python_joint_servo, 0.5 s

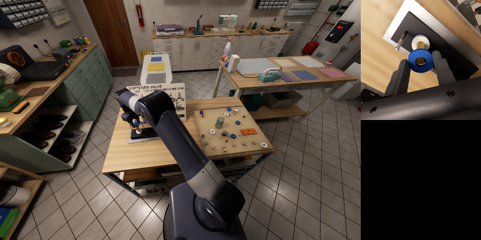R joints -36 61 46 0 73 -19, 563 361 140, 0 0 -100, 81 -58 0, 38. Torso joints 591. Base. Head -8 49. Camera 19 144 754, 65 -10 -75, -15 -99 0
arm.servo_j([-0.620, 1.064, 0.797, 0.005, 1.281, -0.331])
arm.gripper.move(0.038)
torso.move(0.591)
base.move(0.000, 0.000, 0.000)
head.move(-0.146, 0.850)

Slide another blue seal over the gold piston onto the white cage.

arm.servo_j([-0.620, 1.072, 0.805, 0.005, 1.264, -0.331])
arm.gripper.move(0.030)
head.move(-0.148, 0.850)
